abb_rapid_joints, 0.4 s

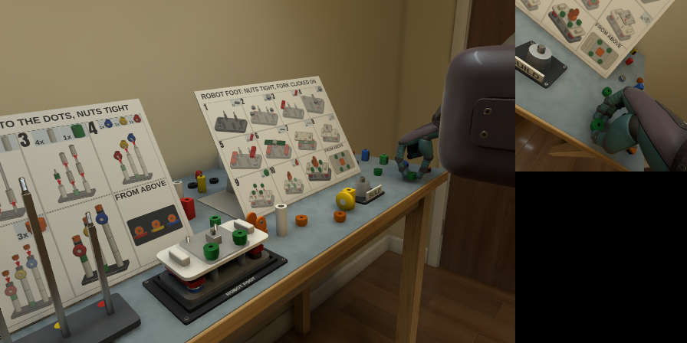R joints 89 84 43 74 -17 22 -70, 413 -448 26, 0 0 -100, 100 2 0, 16, tips 14 30 124, 24 61 125, 6 60 126, -10 43 57, -22 42 52. Torso joints 867. Base. Camera 52 398 329, 71 -63 -31, -68 -73 -6
MoveAbsJ [89.0,84.2,43.5,74.0,-17.1,21.8,-70.1], vmax, fine, tool0;
g_MoveTo 15.6;
Set_thumb [14.2,30.1,124.1];
Set_index [23.5,61.2,125.4];
Set_middle [6.4,60.1,125.7];
Set_ring [-10.1,42.9,57.2];
Set_little [-21.9,41.5,52.0];
Set_torso [866.5];
Set_base [0.0,0.0,0.0];

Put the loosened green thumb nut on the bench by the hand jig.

MoveAbsJ [88.6,85.4,43.1,73.2,-17.1,20.9,-69.9], vmax, fine, tool0;
g_MoveTo 0.6;
Set_thumb [15.3,44.2,120.1];
Set_index [22.5,54.3,123.5];
Set_middle [6.4,53.7,122.9];
Set_ring [-10.1,42.7,56.5];
Set_little [-21.9,41.7,50.9];
Set_base [0.1,-0.1,0.0];
